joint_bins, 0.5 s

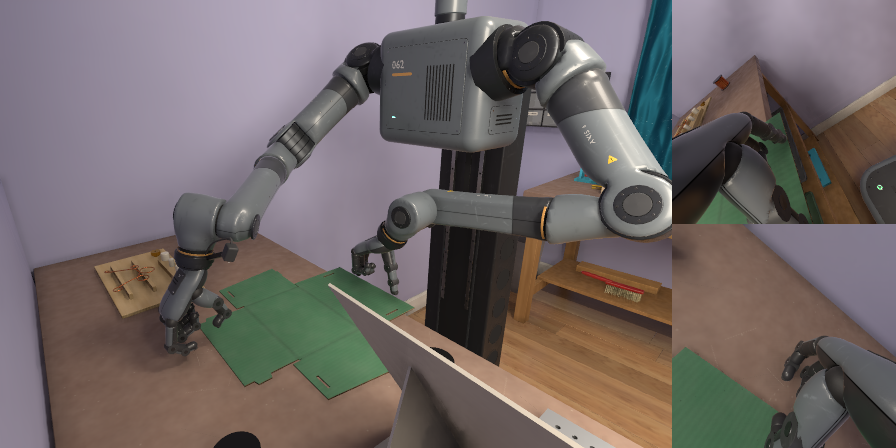R joints 50 15 -57 59 39 -70 49, 629 -34 30, -37 -1 -93, 93 2 -37, 23, tips 17 19 108, 26 74 109, 6 44 75, -13 40 67. L joints 10 48 -77 130 20 -47 -1, 245 -13 22, 0 -1 -100, -14 99 -1, 70, tips 17 12 122, 29 -105 124, 6 -44 75, -13 -41 67. Torso joints 763. Base. Camera 780 574 445, -56 -76 -34, -80 60 -2

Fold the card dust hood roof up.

133 120 130 113 142 121 118 62 128 128 128 128 128 128 128 128 128 128 128 128 129 127 128 125 129 129 127 186 128 128 128 128 128 128 128 128 128 128 128 128 128 128 128 128
